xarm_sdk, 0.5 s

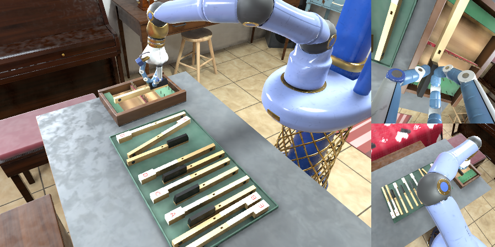R 523 -304 119, 13 -6 -99, -3 -100 6, 4, tips 0 -13 145, 7 6 143, -2 7 145. Base. Camera 878 526 675, -39 -65 -65, -86 52 0
arm.set_servo_cartesian([523.2, -304.3, 118.8, 176.5, -7.8, -1.3])
arm.set_gripper_position(23)
arm.move_thumb(0.0, -13.4, 145.0)
arm.move_index(7.4, 5.9, 143.3)
arm.move_middle(-1.8, 6.7, 144.8)
base.move(0.0, 0.0, 0.0)

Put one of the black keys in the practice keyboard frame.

arm.set_servo_cartesian([522.1, -305.9, 114.4, 176.3, -8.2, -2.6])
arm.set_gripper_position(216)
arm.move_thumb(0.0, 17.0, 123.6)
arm.move_index(-23.4, -13.4, 112.3)
arm.move_middle(29.9, -16.6, 108.2)
